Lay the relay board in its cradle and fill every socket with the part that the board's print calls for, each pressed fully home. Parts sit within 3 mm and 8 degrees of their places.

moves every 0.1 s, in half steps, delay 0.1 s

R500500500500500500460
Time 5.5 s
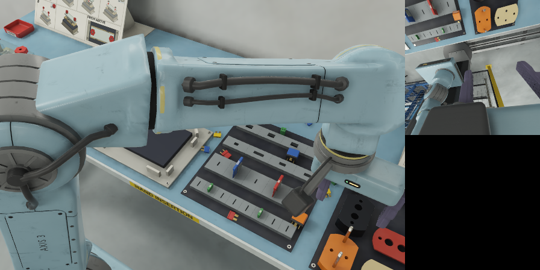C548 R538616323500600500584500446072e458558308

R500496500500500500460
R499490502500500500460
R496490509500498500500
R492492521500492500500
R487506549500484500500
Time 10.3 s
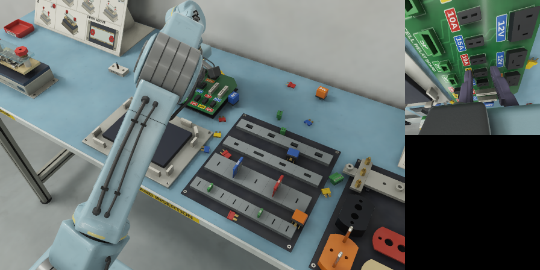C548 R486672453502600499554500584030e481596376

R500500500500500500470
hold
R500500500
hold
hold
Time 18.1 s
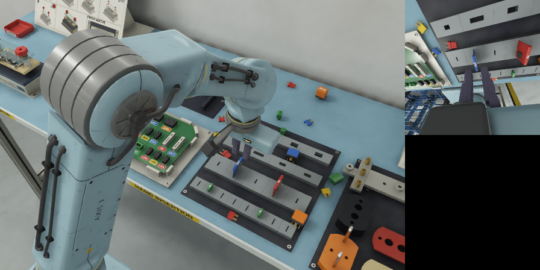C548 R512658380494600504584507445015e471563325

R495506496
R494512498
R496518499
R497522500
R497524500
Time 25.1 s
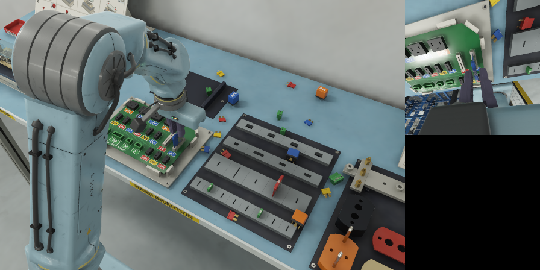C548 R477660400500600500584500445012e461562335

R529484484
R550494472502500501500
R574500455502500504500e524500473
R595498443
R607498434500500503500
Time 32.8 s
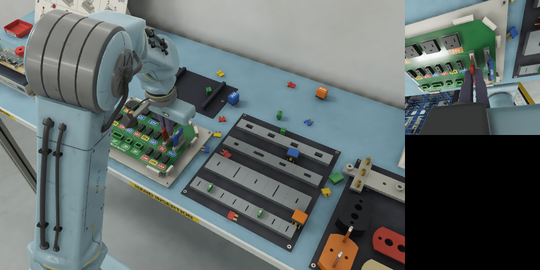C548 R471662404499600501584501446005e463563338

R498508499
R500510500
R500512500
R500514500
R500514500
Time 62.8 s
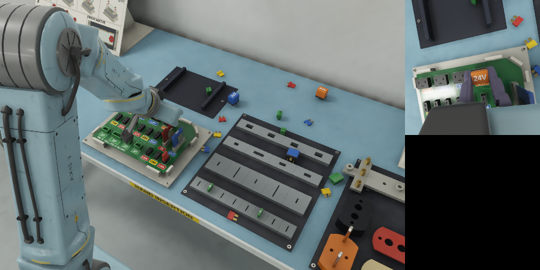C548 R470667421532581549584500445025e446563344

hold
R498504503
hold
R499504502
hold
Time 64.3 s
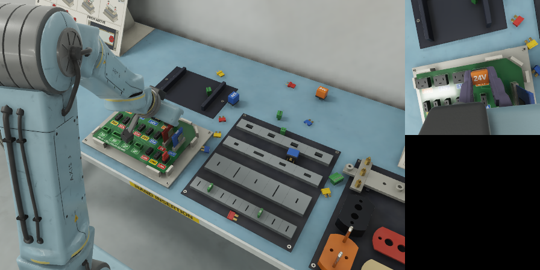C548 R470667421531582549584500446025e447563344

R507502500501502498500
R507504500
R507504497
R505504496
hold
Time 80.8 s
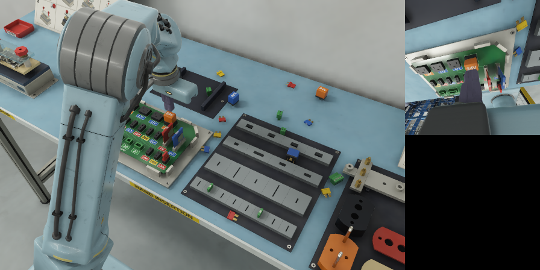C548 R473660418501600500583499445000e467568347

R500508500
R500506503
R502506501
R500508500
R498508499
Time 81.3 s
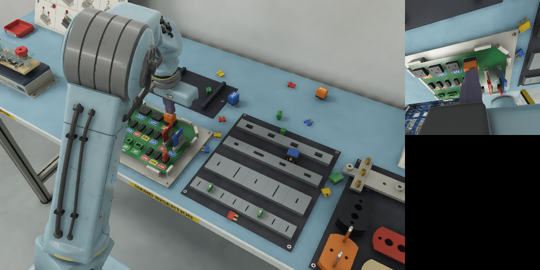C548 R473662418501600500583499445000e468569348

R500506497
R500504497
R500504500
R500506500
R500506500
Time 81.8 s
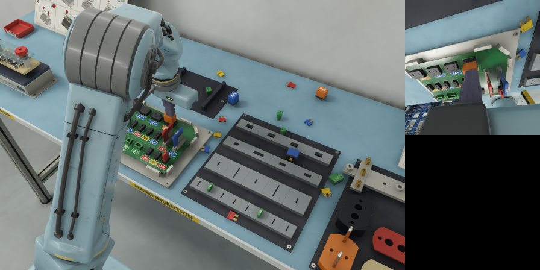C548 R473664418501600500583499445000e468569349

R500508500
R500512500
R500514500
R500516500500500500500
R500518500
hold
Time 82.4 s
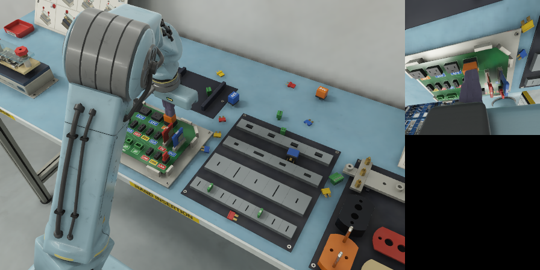C548 R473664418501600501583500445000e468569349

hold
R502510501
R502504501
R502502501
R502500501
R499496502
R496490502
R500484503
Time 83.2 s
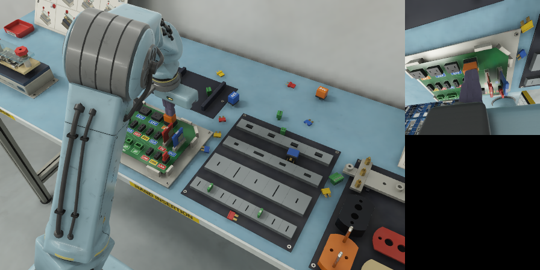C548 R472663418501600500583500445000e468569348

R513484502500502500525
R541492498501506498500
R571500497502508497500
R600508501502510497500
R624514506502514497500
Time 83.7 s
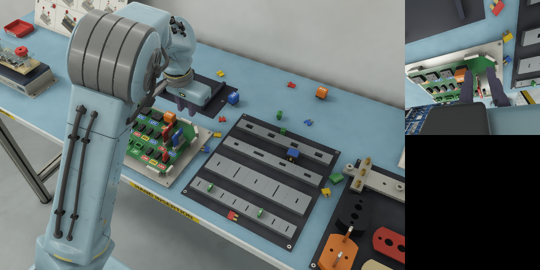C548 R487661418502600502580499440025e472570347

R639514506502516497500
R644508505505514496500e567538506
R646506506505514496500
R643508507504516495500
R641508503504516495500
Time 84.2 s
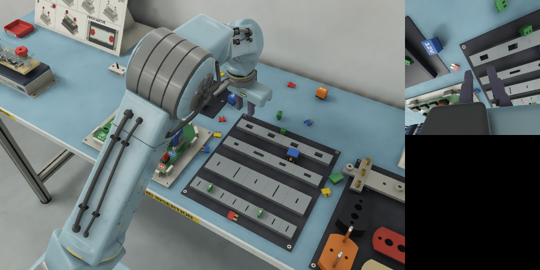C548 R525664420506600504571499429025e489581351

R636506497505514496500
R627508495505514496500
R612510499504512495500
R580512501502508497500
R550512502502506497500
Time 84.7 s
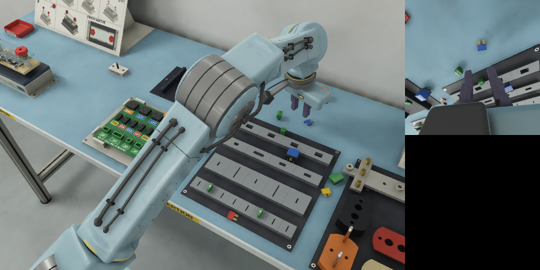C548 R556666420509599506562499422025e503595354

R523510502
hold
R502502501
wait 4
R499502502
R499504502502502501500
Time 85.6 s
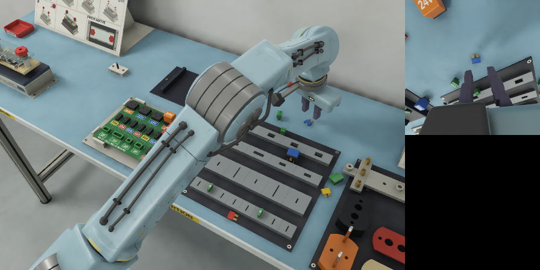C548 R559668420510599507561499421025e504597355

R499510502500504503500
R502516501499504502500
R502522504500504500500
R503526502
R503526502
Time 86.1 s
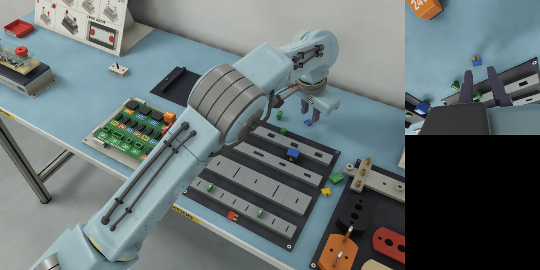C548 R559672421509599507559500419025e505599356

R505526504
R503520502
R504516501
R504510498
R504506495
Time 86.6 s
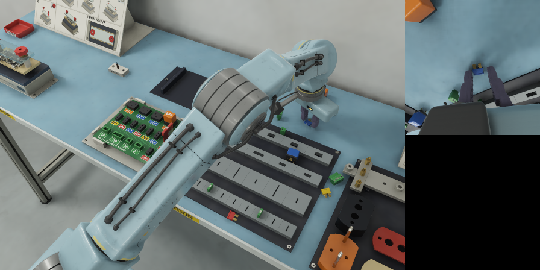C548 R561677421510599507559500419025e507602357

R502502494
Re506502495
hold
R500500500500500500475
hold
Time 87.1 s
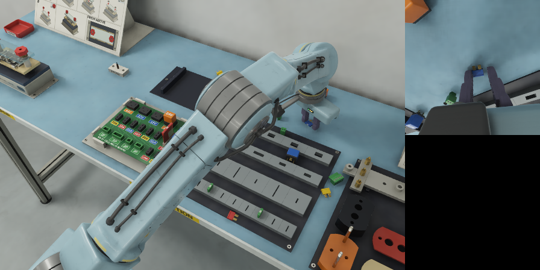C548 R561678420510599507559500419023e507602356

hold
hold
hold
hold
hold
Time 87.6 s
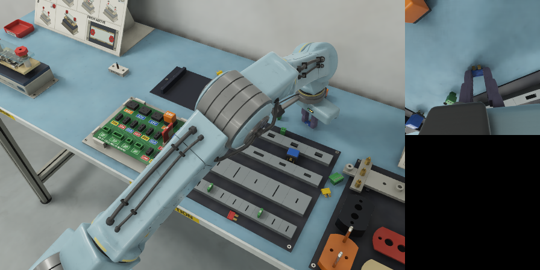C548 R561678420510599507559500419018e507602356

hold
R502492501
R500482503
R494464505500496500500
R486450509500488500500
R466454523499472502500
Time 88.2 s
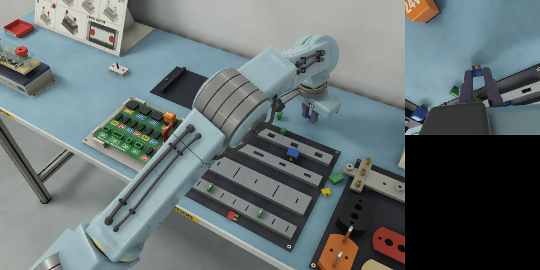C548 R560671421509599507562500422018e505600356

R448472539497456500500
R427488556497442500500
R417498561499436502500
R423514555500438503500
R437528543502450501500
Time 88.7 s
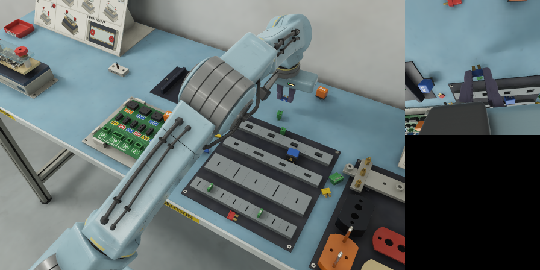C548 R540669436503599510594500467018e500598361

R458538527500468500500
R478536514500484500500
R494526505
R499518502
R500512500500500500500
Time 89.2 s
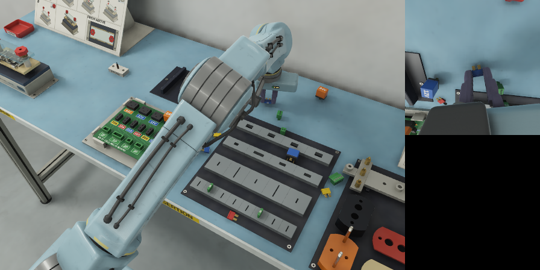C548 R535676439502599510597500477018e501601363

R501510498e510506497
R501510498
R500508500
R499504502
hold
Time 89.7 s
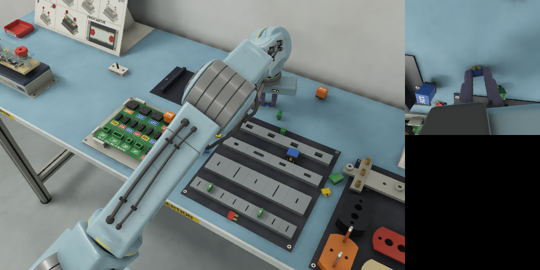C548 R535678439502599510597500477018e502602363

R500502500
hold
R500502500500500500515
R500502500500500500508
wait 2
R499500502
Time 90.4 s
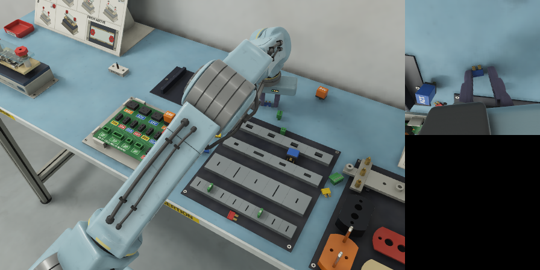C548 R535678439502599510597500477026e502602363

R497492500
R496480499
R496460499502506501500
R498448499504514501500
R501456496510534503500
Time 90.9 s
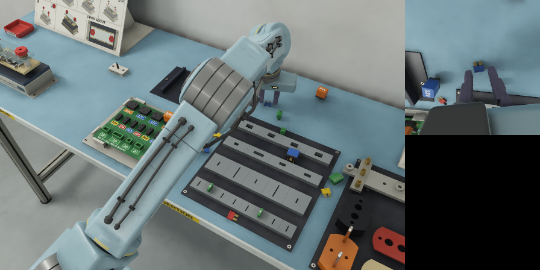C548 R534672439502599511597501474026e500598361

R505474494515556506500
R505490494520574510500
R505498494525586513500
R506498492527590517500
R507498490528590523500
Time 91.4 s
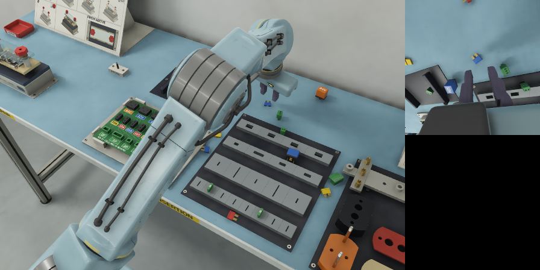C548 R535667437506596526563517424026e496589355

R504498491530592527500
R506498492532590531500
R505498494533588533500e496480475
R504498491532584538500e499484474
R504498491534582542500
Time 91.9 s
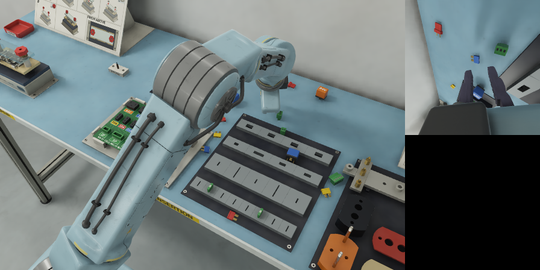C548 R537667435511587548471549418026e494583349

R503498492534580545500
R506498492537578549500
R506496492537576551500
R507496487536572556500
R505498489538568557500
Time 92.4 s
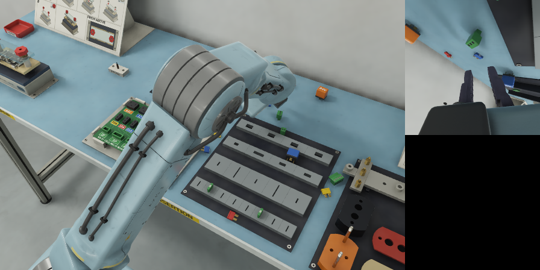C548 R538666433515575564413541473026e497582340

R506504492534558552500
R505510494529546545500
R504518495521532532500
R502522497512518518500
R500518500505506506500
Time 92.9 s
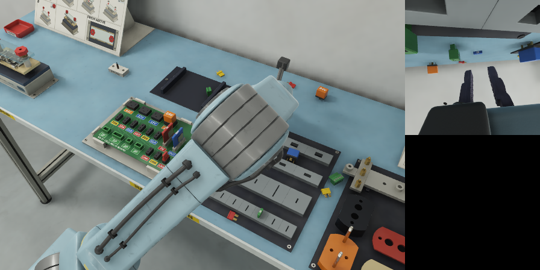C548 R540669430518564574402503522026e511590328

R500512500
hold
hold
hold
hold
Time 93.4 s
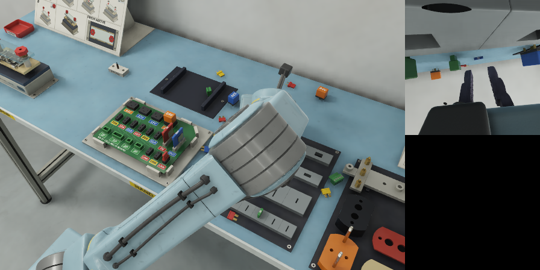C548 R540671430518563575403501523026e513592327

hold
R502502501
R502506504
R502510511
R503514520
R505518524
R508520523
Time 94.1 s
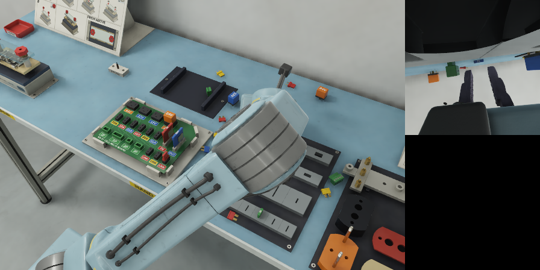C548 R541674435518563575403501523026e514595331

R505516521
R503512517
R497508508
R493504503
hold
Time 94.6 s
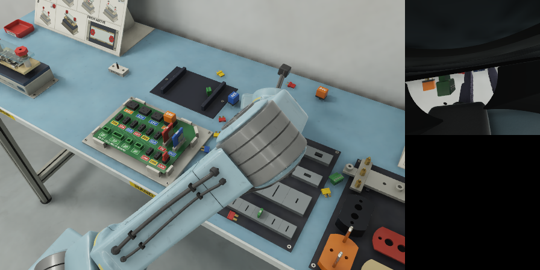C548 R540677438518563575403501523026e515598334

hold
hold
R497502500499498502474
hold
R500502500500500500500
hold
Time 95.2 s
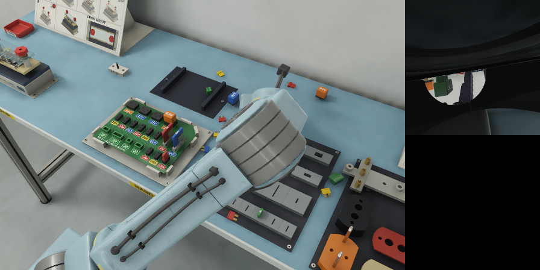C548 R540677438517563575403500522018e515598334

hold
hold
hold
hold
R500488500
R498472499
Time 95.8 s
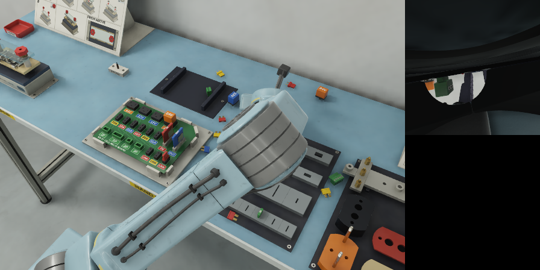C548 R540675438518563575403500522018e515597334

R497436498497498498500
R491410496494496495500
R467402491485494487500e375402533
R448414483475490480500e361408535
R438438477466486475500e365426533
